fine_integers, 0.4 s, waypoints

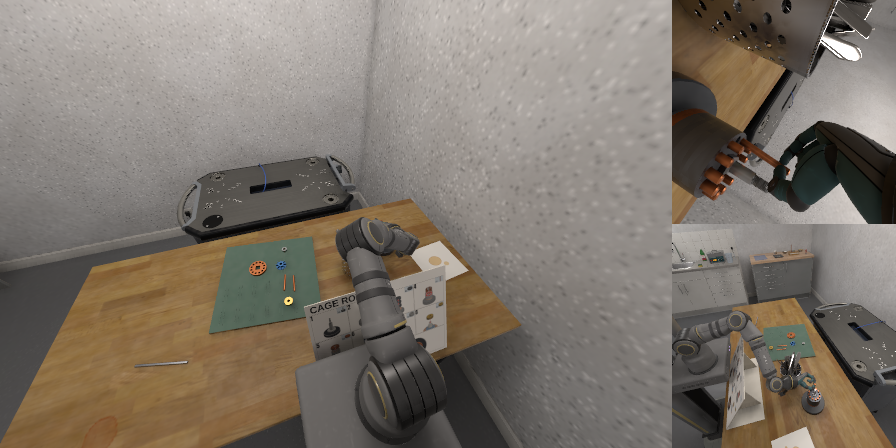R 606 -249 152, 74 -53 -40, 59 81 1, 0, tips 15 31 90, 16 46 91, 6 37 52. Base. Camera 18 134 817, 67 -21 -71, -30 -95 0
60599,-24875,15233,6277,19069,-3935,0,1514,3095,9040,1558,4639,9121,567,3743,5243,0,0,0

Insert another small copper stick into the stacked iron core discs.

60444,-24619,14406,6052,18625,-4393,8,1581,3606,8828,1651,4133,8782,564,3746,5234,-3,1,-1
